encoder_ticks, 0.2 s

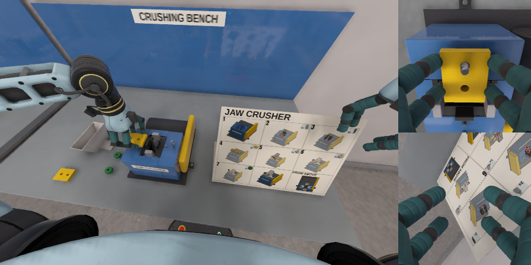R joints 144 80 -108 120 116 -116 15, 331 -332 314, 0 -1 -100, 87 49 0, 36, tips 19 -26 131, 19 26 131, -19 26 131, -19 -26 131. L joints -42 112 50 130 -74 84 53, 364 250 175, 0 1 -100, 100 -4 0, 42, tips 18 29 130, 19 -29 131, -19 -29 130, -19 30 131. Torso joints 632. Camera 127 7 544, 60 5 -80, 9 -100 0
3690,2962,815,3418,3373,734,2218,36,19,-26,131,19,26,131,-19,26,131,-19,-26,131,1575,3327,2612,3525,1208,3004,2646,42,18,29,130,19,-29,131,-19,-29,130,-19,30,131,632

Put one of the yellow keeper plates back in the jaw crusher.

3690,2963,815,3419,3373,734,2218,37,19,-26,132,19,26,131,-19,26,131,-19,-26,131,1571,3327,2608,3527,1203,2998,2647,27,18,17,127,19,-8,125,-19,-7,124,-19,7,124,632
